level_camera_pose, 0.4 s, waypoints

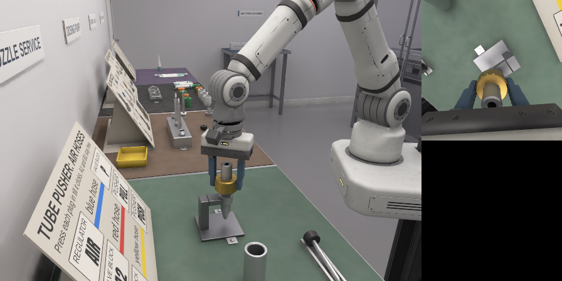R 38 383 695, 0 100 -1, -96 0 29, 53. Base. Camera 508, 0 37 93, 100 0 0
R509596424500600499404500529053 B500500500

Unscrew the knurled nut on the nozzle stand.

R510596424500600500418500442047
